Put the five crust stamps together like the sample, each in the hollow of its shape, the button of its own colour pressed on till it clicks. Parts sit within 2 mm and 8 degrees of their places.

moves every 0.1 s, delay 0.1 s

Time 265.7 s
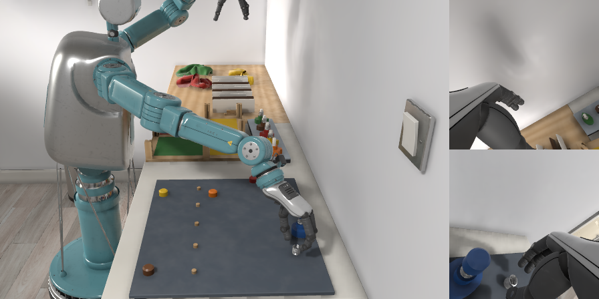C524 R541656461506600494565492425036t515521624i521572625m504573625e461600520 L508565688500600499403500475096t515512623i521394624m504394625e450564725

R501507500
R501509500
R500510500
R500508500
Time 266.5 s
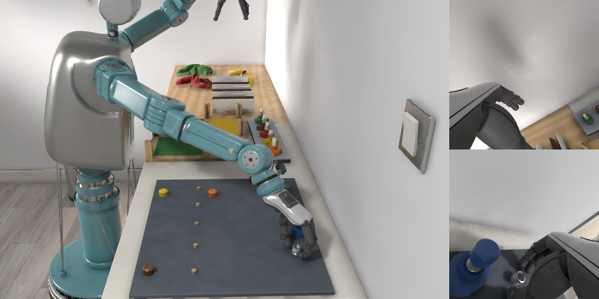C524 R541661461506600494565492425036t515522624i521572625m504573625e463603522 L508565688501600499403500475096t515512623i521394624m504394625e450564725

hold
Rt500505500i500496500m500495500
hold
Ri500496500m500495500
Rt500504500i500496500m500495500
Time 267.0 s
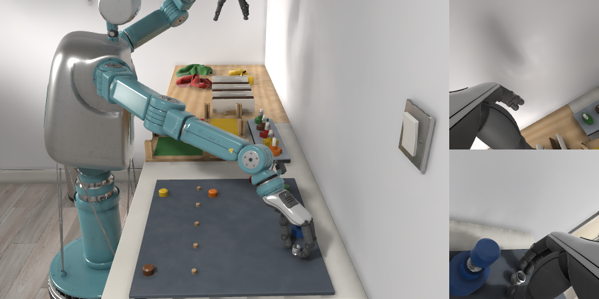C524 R541661461506600495565492425028t516525624i521568625m504568625e463603522 L508565688500600499403500475096t515512623i521394624m504394625e450564725

Rt500504500i500496500m500495500
Rt500504500i500496500m500495500
Rt500504500i500496500m500495500
Rt499504500i500496500m500495500
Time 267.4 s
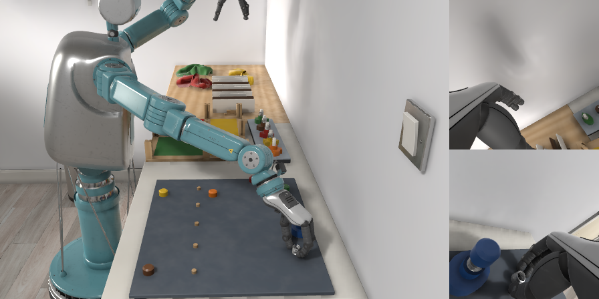C524 R541661461506600494565492425019t516529624i521564625m504562625e463603522 L508565688500600499403500475096t515512623i521394624m504394625e450564725

Rt499504500i500496500m500495500
Rt500504500i500496500m500495500
Rt500499500i500499500m500495500
Rt500503499i500499499m500500499
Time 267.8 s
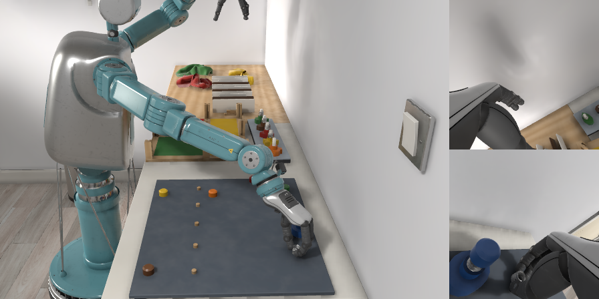C524 R541661461506600494565492425013t515532625i521561626m504557626e463603522 L508565688500600499403500475096t515512623i521394624m504394625e450564725

Rt500507498i500496499m500500499
Rt501511497i500495498m500499499
Rt501508498i500496499
Ri500495498m500497499
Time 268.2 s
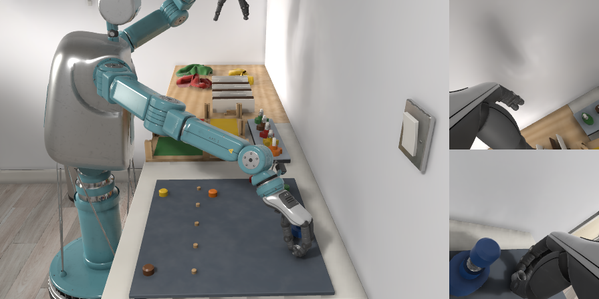C524 R541661461506600494565492425011t515533624i521561625m504558625e463603522 L508565688500600499403500475096t515512623i521394624m504394625e450564725

hold
hold
hold
Rt501506498i499496499
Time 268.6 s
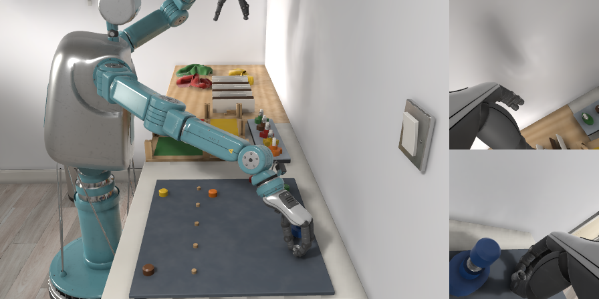C524 R541661461506600494565492425011t515533624i522560625m504557625e463603522 L508565688500600499403500475096t515512623i521394624m504394625e450564725

R500498500
R500495500t501505499m501498499
R501488500
R501482500t500505499
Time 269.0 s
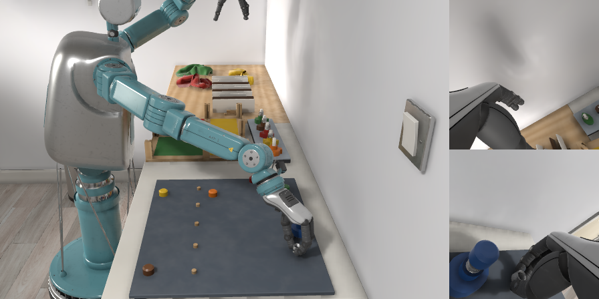C524 R542659461506600494565492425011t515533624i521561625m504557625e462602522 L508565688500600499403500475096t515512623i521394624m504394625e450564725

R499476502m500499499
R496472505500499500500
R489467512500498500500
R482465518500498500500
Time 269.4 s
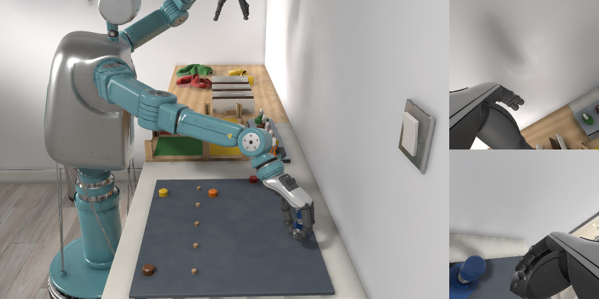C524 R540648464506600494566492426011t515533624i521560625m504557625e455597517 L508565688500600499403500475096t515512623i521394624m504394625e450564725

R475469524500496500500t501507498
R474478530500494500500m500498500
R482490539501492500500t501508498i500495499
R493499547501490501500
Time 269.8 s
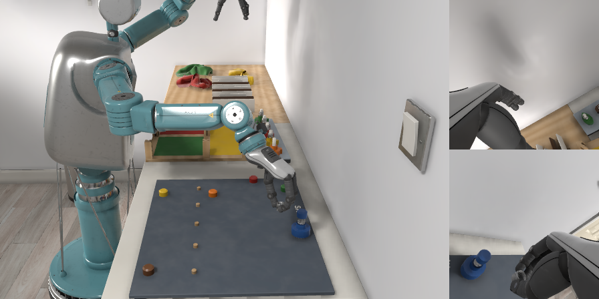C524 R531638476508600494572490431011t515533624i521561625m504558625e438598509 L507565688500600499403500475096t515512623i521394624m504394625e450564725

R500503553501489501500
R502503555501489501500
R504501554501489501500
R505500553501489501500
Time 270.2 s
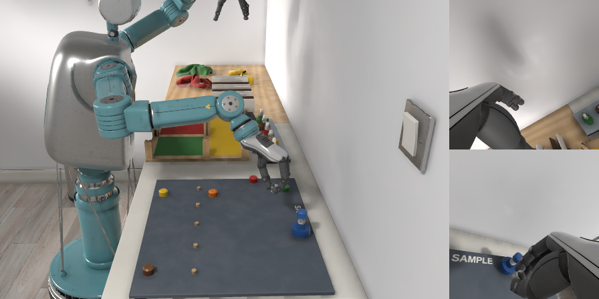C524 R531638498508600495581491443011t515533624i522561625m504558626e435598508 L508565688500600499403500475096t515512623i521394624m504394625e450564725

R505498554501489501500
R504497555501489501500
R505498555501489500500
R507500554500489500500
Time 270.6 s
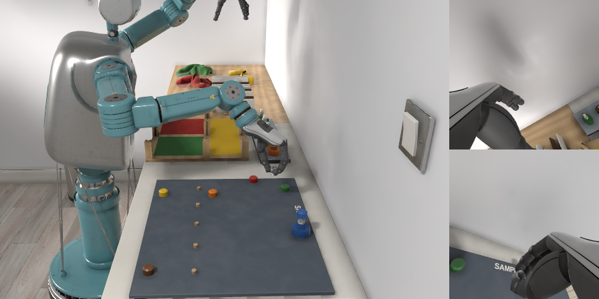C524 R533637520508600497589492456011t515534624i522561625m504558625e438597509 L508565688500600499403500475096t515512623i521394624m504394625e450564725

R508501553500489500500
R508501553501489500500
R506501552501490500500
R505501550500490501500e522493510 Le499500500
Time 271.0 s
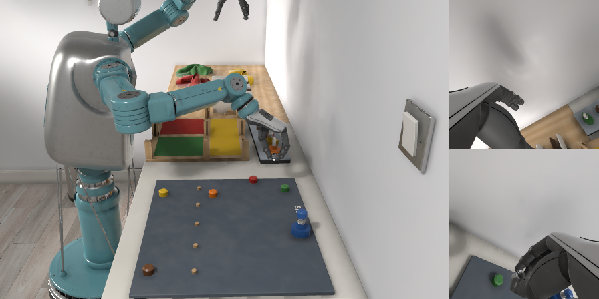C524 R536638543509600498595491470011t515534624i522561625m504558625e446596512 L508565688500600499403500475096t515512623i521394624m504394625e450564725

R504501547500490501500
R504499546501490500500
R504501544501491500500
R506500542500492500500e522493513
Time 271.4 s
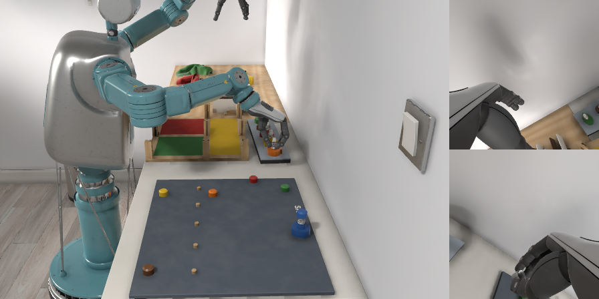C524 R538638562508600500598492484011t515534624i522560625m504558625e455594517 L508565688501600499403500475096t515512623i521394624m504394625e450564725

R506500538500492500500
R505499535500493500500t502506498m500497498
R504500532500493500500
R504500530500494500500
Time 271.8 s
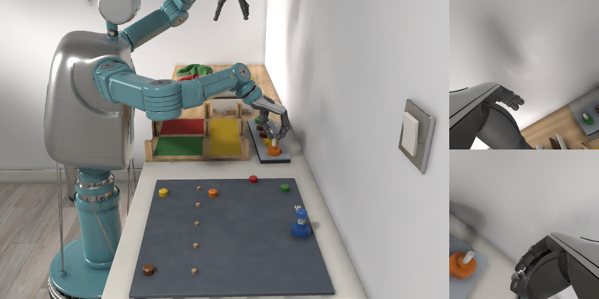C524 R540638577508600500600492494011t516533624i522560625m504557625e464592523 L508565688500600499403500475096t515512623i521394624m504394625e450564725

R503501528501495500500
R502501527501496500500e514495513
R502502525500497500500
R502502522500498499500
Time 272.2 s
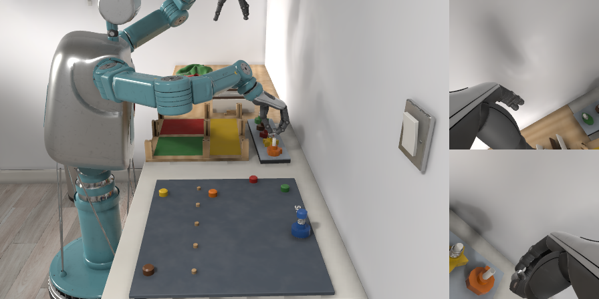C524 R541638588508600501600492500010t516533624i521560625m504557624e470590528 L508565688500600499403500475096t515512623i521394624m504394625e450565725

R501505518500498500500
R500506513
R500508508
R500509505
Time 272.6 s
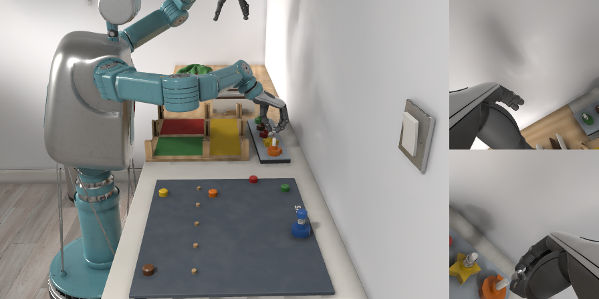C524 R542641594507600501600492502010t516533624i521560625m504557624e473591532 L508565688500600499403500475096t515512623i521394624m504394625e450564725

R501508503
R501507501t500507498i499494498m500499500
R500505500
R500503500
